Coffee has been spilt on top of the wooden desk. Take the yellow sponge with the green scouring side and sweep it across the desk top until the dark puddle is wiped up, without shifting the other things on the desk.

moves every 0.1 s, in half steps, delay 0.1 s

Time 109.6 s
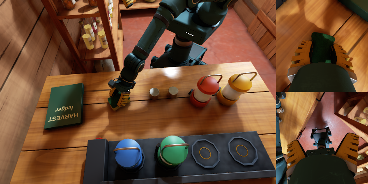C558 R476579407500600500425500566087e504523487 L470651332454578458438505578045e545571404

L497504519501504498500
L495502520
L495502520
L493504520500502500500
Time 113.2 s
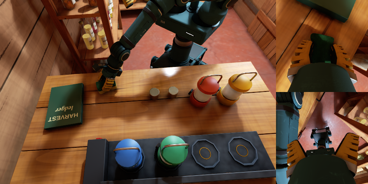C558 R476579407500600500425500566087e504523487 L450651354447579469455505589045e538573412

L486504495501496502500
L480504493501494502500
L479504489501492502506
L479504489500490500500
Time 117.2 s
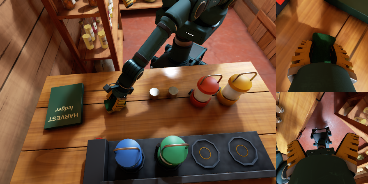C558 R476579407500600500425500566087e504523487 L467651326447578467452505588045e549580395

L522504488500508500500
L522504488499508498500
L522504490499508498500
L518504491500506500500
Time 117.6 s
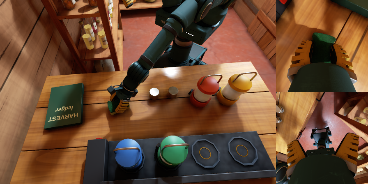C558 R476579407500600500425500566087e504523487 L470651324446578470457505590045e553578392

L511504493502504499500
hold
hold
L502504499
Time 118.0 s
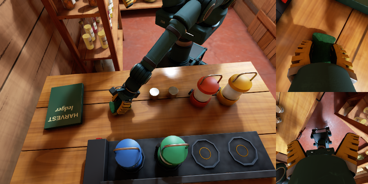C558 R476579407500600500425500566087e504523487 L471651324445579471458504591045e554578391

L499504504498498499500
L494504510498496499500
L492504517499494498500
L491504519499494498500
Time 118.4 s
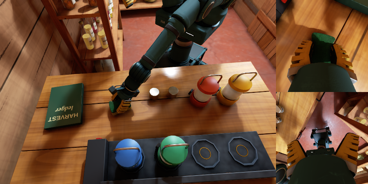C558 R476579407500600500425500566087e504523487 L471651325446579469456505590045e553577393

L487504522500494500500
L487504522502494499500
L487504522502494499500
L487504522
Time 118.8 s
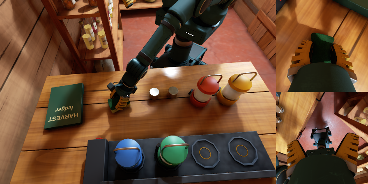C558 R476579407500600500425500566087e504523487 L469651329448579467452505588045e550575396

L488504524500498500500
L490504523500498500500
L490504523500496500500
L490504523
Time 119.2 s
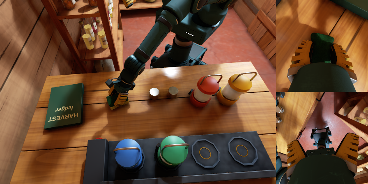C558 R476579407500600500425500566087e504523487 L467651334449578465450506587045e548572399

L490504523502498499500
L492504523502496499500
L490504523
L490502523500498500500
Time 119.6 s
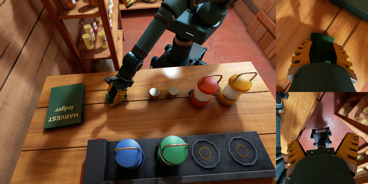C558 R476579407500600500425500566087e504523487 L465651338449579465448505586045e545571403

L489504521
L485504521
L483504521
L482504519
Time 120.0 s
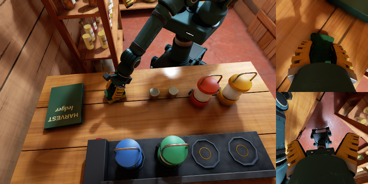C558 R476579407500600500425500566087e504523487 L463651342450579464448506585044e543570406

L482504519502502499500
L484504519
L483504521500504500500
L483504521
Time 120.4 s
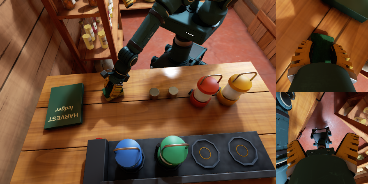C558 R476579407500600500425500566087e504523487 L460651345449579465449506586044e542570408

L483504521
L482504519502502499500
L482504517502504499500
L480504518
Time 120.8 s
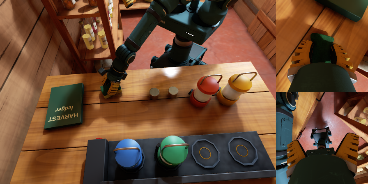C558 R476579407500600500425500566087e504523487 L456651349449579466451506587044e540571410

L480504518501504502500
L479504516501506502500
L479504516500506500500
L479504516500504500500
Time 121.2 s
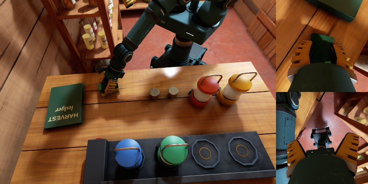C558 R476579407500600500425500566087e504523487 L453651351448579467454506588044e539573411

L477502514500504500500
L477504508
L485504498
L497504488502498499500
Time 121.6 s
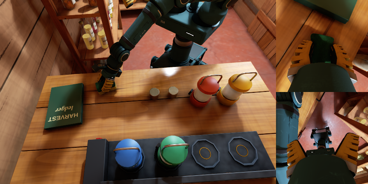C558 R476579407500600500425500566087e504523487 L449651353447579468455506589044e537575412

L508502483
L512504482500496500500
L516504483
L518504483
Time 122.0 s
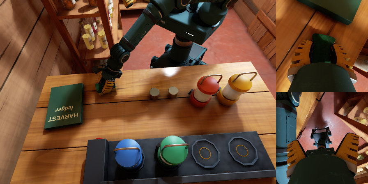C558 R476579407500600500425500566087e504523487 L451651350448579468453505588044e538575410

L520502482500498500500
L521504484500496500500
L521504484
L521504484
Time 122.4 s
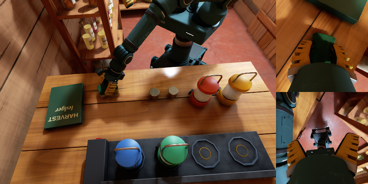C558 R476579407500600500425500566087e504523487 L455651347448579467451505587045e540573409

L522504482499498498500
L520502482499496498500
L521504484
L521504484500498500500
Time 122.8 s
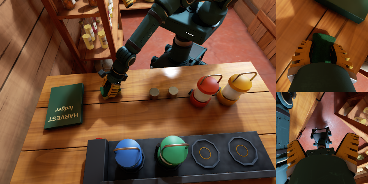C558 R476579407500600500425500566087e504523487 L459651345449579466450505586045e542572407

L520504482500498500500
L520502480
L518504481
L516504481
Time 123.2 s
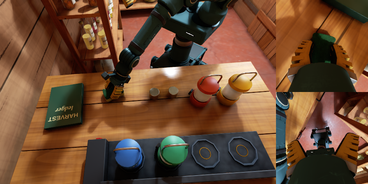C558 R476579407500600500425500566087e504523487 L462651341449579465449505586045e544571404

L518504481
L518502481
L517502479
L517504479
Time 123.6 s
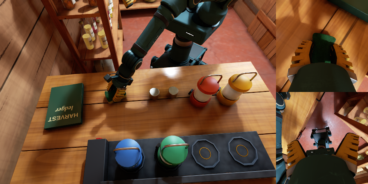C558 R476579407500600500425500566087e504523487 L465651338449579465449505586045e546570402

L515504479
L516502481
L514502484
hold
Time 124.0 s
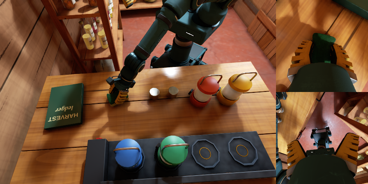C558 R476579407500600500425500566087e504523487 L468651335449579465449505586045e549570399

hold
hold
L501500498
L501496498
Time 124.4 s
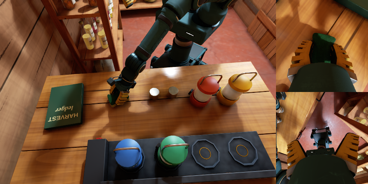C558 R476579407500600500425500566087e504523487 L468651334449579465449505586045e549570399

L501490498
L501482498
L503476497
L505470497500502500500
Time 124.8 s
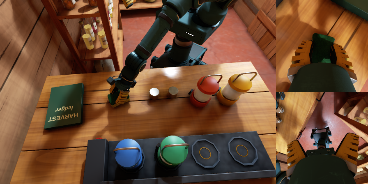C558 R476579407500600500425500566087e504523487 L469647334449579465449505586045e549568400

L509470494500506500500
L512470491500508500500
L516470490500512500500
L519472487500514500500
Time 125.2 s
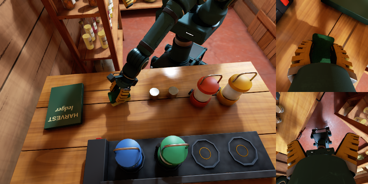C558 R476579407500600500425500566087e504523487 L471641332447579468454505589045e554564397

L525474485500518500500
L528478482500522500500
L532482481502526499500
L537482476502528499500
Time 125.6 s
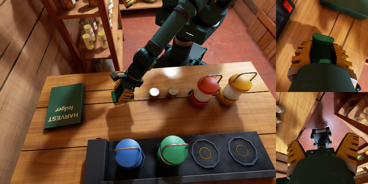C558 R476579407500600500425500566087e504523487 L477636329443579477468505595045e563562391

L539486475500530500500
L540492473500532500500
L542496472501534502500
L543498474502534501500
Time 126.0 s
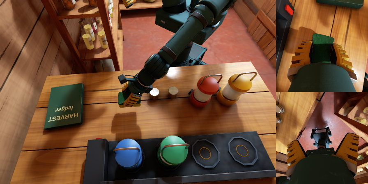C558 R476579407500600500425500566087e504523487 L486634324440579490491505599045e573566383

L543502476502532499500
L540506479500532500500
L536512480500528500500
L532512481500526500500
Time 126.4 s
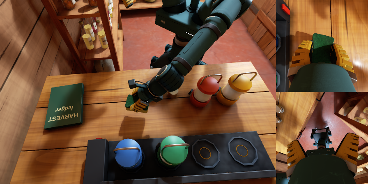C558 R476579407500600500425500566087e504523487 L494635319439579504513505599045e578574377

L527516485502522499500
L522516488500518500500
L520518489500514500500
L514518492500512500500
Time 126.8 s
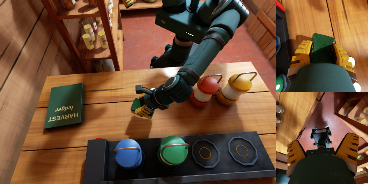C558 R476579407500600500425500566087e504523487 L499638316440579513527505596045e578581375

L511518493500508500500
L507516496500506500500
L505512497
L502512499
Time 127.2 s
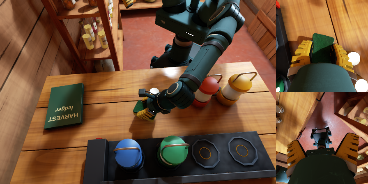C558 R476579407500600500425500566087e504523487 L501642315441579516532505595045e578586375

L500508500
L500504500
hold
hold
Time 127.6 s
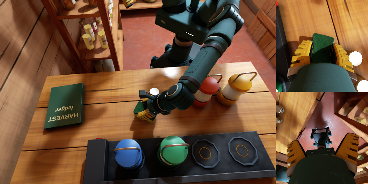C558 R476579407500600500425500566087e504523487 L502643315441579516532505595045e578587375

L500504500
L500508500
L498512499
L498514499
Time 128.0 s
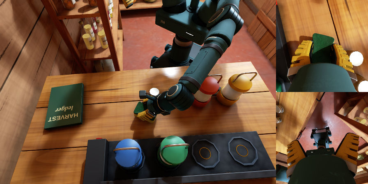C558 R476579407500600500425500566087e504523487 L501644315441579516532505595045e577588375

L498518501
L500520500
L500518500
L500516500
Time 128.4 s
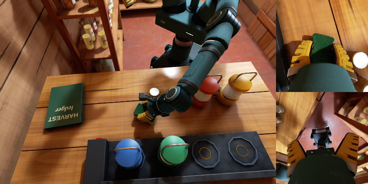C558 R476579407500600500425500566087e504523487 L501648315441579516532505595045e577591374

L500514500
L500510500
L500506500
hold
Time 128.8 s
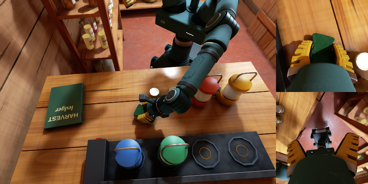C558 R476579407500600500425500566087e504523487 L501650315441579516532505595045e577592374

hold
hold
L500502500500500500517
hold
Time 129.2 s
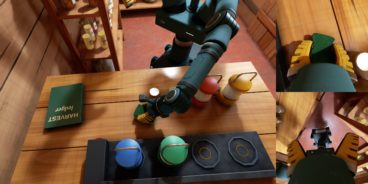C558 R476579407500600500425500566087e504523487 L501650315441579516532505595045e577592374

hold
hold
hold
hold
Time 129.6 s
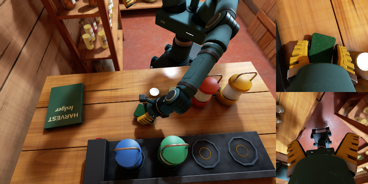C558 R476579407500600500425500566087e504523487 L501650315441579516532505595062e577592374

L500500500500500500516
hold
hold
hold
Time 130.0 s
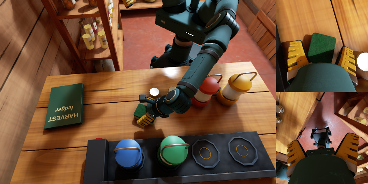C558 R476579407500600500425500566087e504523487 L501650315441579516532505595079e577592374

L500496500
L499490498
L499480498
L498468501
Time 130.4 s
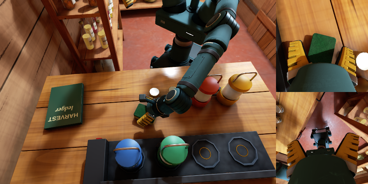C558 R476579407500600500425500566087e504523487 L501648314441579516532505595079e577591374

L501456502
L502446506
L504436507499498498500
L506428509501496498500
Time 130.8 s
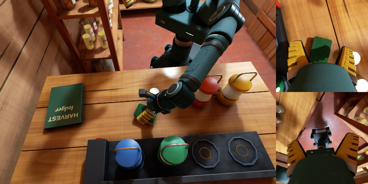C558 R476579407500600500425500566087e504523487 L501638315441579515531505595079e579582375

L509424510501492496504
L512422515500486492500
L514422521501482489507
L517422526503478487500
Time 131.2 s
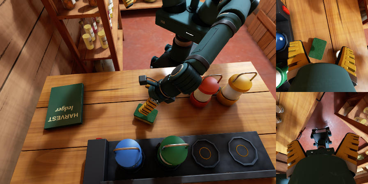C558 R476579407500600500425500566087e504523487 L504621319444582510522503597083e583566378

L520428530502476485504
L523432531502474485500
L525434533502472483500
L528438536502472483500
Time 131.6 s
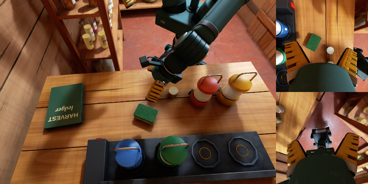C558 R476579407500600500425500566087e504523487 L508607325452588501503500600087e586548387

L529444540502472483500
L532452543500474485500
L532460543501480487500
L532466543501484489500
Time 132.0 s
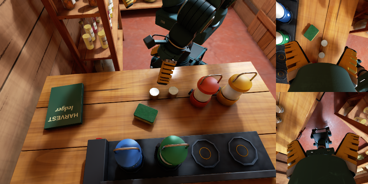C558 R476579407500600500425500566087e504523487 L515596334462592494485500599087e590535397

L532470541502486491500
L529476538500490494500
L527478532501494496500
L524484527
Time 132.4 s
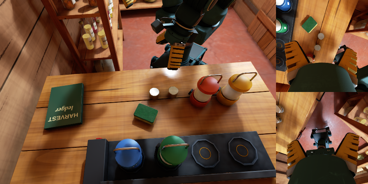C558 R476579407500600500425500566087e504523487 L521591342466594491477501597087e596527405

L520490522501498498500
L512494515
L506496509
L503498503
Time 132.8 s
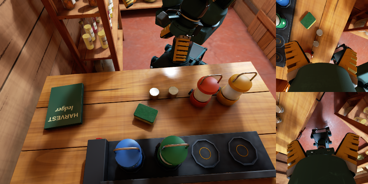C558 R476579407500600500425500566087e504523487 L524589346467594491476501597087e599524407

hold
hold
hold
hold
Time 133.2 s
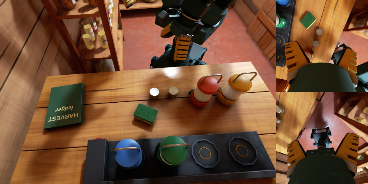C558 R476579407500600500425500566087e504523487 L524589346467594491476501597087e599524407

hold
hold
hold
hold
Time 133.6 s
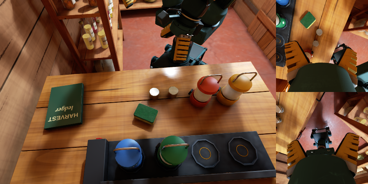C558 R476579407500600500425500566087e504523487 L524589346467594492476500597087e599524407

hold
hold
hold
hold
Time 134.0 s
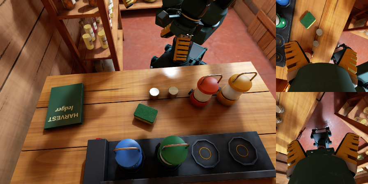C558 R476579407500600500425500566087e504523487 L524589346467594492476500597087e599524407

hold
hold
hold
hold
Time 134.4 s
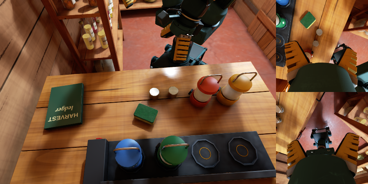C558 R476579407500600500425500566087e504523487 L524589346467594492476500597087e599524407

done
